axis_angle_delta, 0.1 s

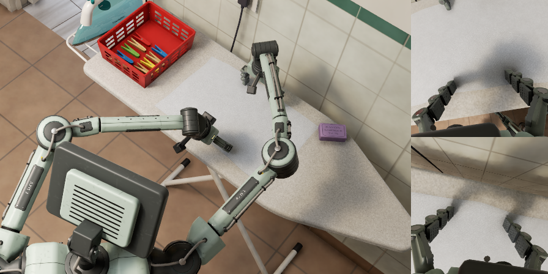R 661 -521 886, 12 -12 -98, -72 -70 0, 111. L 506 -350 890, 35 -35 -87, -71 -70 0, 110. Camera -446 -124 2397, 53 -11 -84, -10 -99 7

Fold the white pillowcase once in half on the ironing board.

right position: 0.0 -0.1 -0.3; rotation: 0.70 -0.60 0.39 0.2; gripper: 11.0
left position: 0.2 -0.1 -0.3
